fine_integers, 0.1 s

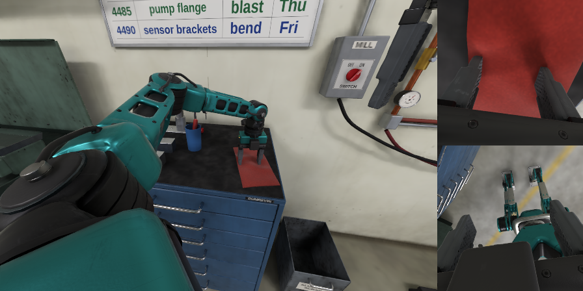R 339 65 359, 0 0 -100, 0 -100 0, 94. L 498 437 14, 0 1 -100, 83 -55 -1, 66. Camera 91 73 403, 49 70 -51, 82 -57 0
33926,6538,35931,-31387,-6,-23,9400,49797,43693,1439,-27601,-14859,25,6559

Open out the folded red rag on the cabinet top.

34004,6604,35876,-31392,-12,-3,9400,49165,44013,839,-28513,-13022,18,6571
